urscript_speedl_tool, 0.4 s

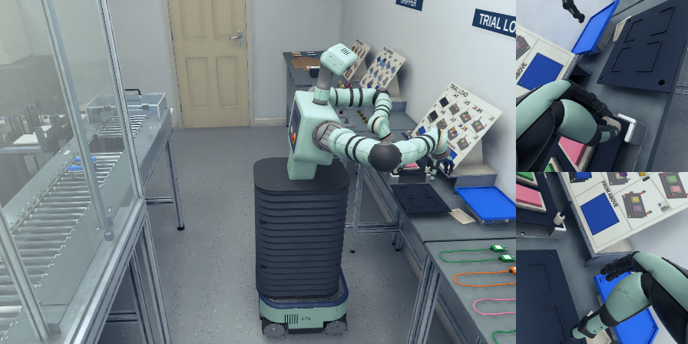R 669 736 1327, 0 100 0, 84 0 55, 78, tips 13 -6 104, 18 85 105, 4 84 105. L 573 804 1523, 2 100 -1, -88 2 48, 11, tips 13 -28 105, 18 -50 105, 4 -51 106. Base. Camera 877, -1 47 88, 100 3 0

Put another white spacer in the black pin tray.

speedl(in_tool([0.000, 0.000, 0.000, 0.00, 0.00, 0.00]), a=5) # right
rq_move(10) # right
set_thumb([0.000, 0.000, 0.000]) # right
set_index([0.000, 0.000, 0.000]) # right
set_middle([0.000, 0.000, 0.000]) # right
speedl(in_tool([-0.001, 0.001, 0.010, 0.00, 0.00, 0.00]), a=5) # left
rq_move(255) # left
set_thumb([0.000, 0.000, 0.000]) # left
set_index([0.000, 0.000, 0.000]) # left
set_middle([0.000, 0.000, 0.000]) # left
set_base([0.000, 0.000, 0.000])
